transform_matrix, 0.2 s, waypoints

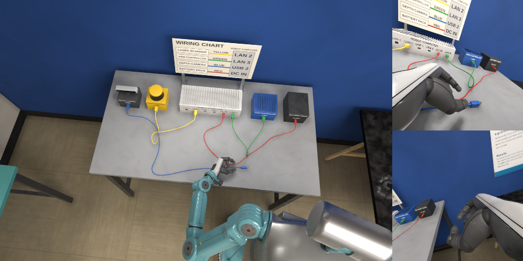R 449 -276 181, 15 85 -50, 99 -15 4, 8, tips 18 30 106, 18 64 108, 7 43 74. L 338 350 48, 39 -77 -50, -90 -44 -4, 12, tips 15 -28 124, 15 -66 126, 6 -43 74. Base. Camera -112 390 1434, 37 14 -92, 36 -93 1
right matrix: 0.044 0.988 0.151 0.449 0.503 -0.152 0.851 -0.276 0.863 0.039 -0.504 0.181; gripper: 0.008; thumb: 0.018 0.030 0.106; index: 0.018 0.064 0.108; middle: 0.007 0.043 0.074
left matrix: 0.187 -0.900 0.395 0.338 -0.462 -0.435 -0.773 0.350 0.867 -0.038 -0.497 0.048; gripper: 0.012; thumb: 0.015 -0.028 0.124; index: 0.015 -0.066 0.126; middle: 0.006 -0.043 0.074
base: 0.000 0.000 0.000

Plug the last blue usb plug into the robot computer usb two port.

right gripper: 0.009
left matrix: 0.191 -0.903 0.384 0.348 -0.463 -0.428 -0.776 0.326 0.866 -0.029 -0.500 0.036; thumb: 0.014 -0.028 0.124; index: 0.015 -0.067 0.125
